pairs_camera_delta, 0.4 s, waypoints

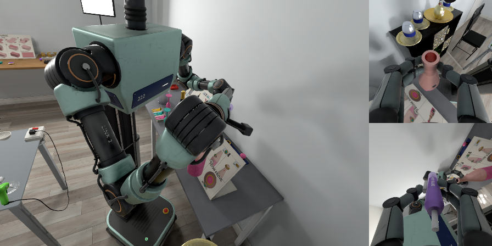R 111 -41 465, 41 -19 89, -30 90 33, 27, tips 0 -23 146, 12 21 147, -12 22 147. L 89 37 752, -41 87 -27, -90 -33 28, 22, tips 0 20 145, 12 -19 146, -12 -19 146. Base. Camera 899, 10 -79 -60

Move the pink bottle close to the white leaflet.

R: position x=-1 y=-1 z=+1 rotation rx=+0.0 ry=+0.0 rz=+0.0 grip=-15 thumb thumb_x=+0 thumb_y=+5 thumb_z=-2 index index_x=+0 index_y=-3 index_z=-1 middle middle_x=+0 middle_y=-5 middle_z=-2 | L: position x=+0 y=-2 z=+0 rotation rx=-0.1 ry=+0.0 rz=-0.1 grip=-15 thumb thumb_x=+0 thumb_y=-20 thumb_z=-9 index index_x=+0 index_y=+15 index_z=-6 middle middle_x=+0 middle_y=+16 middle_z=-6 | base forward=+19 left=-2 turn_left=-8.6
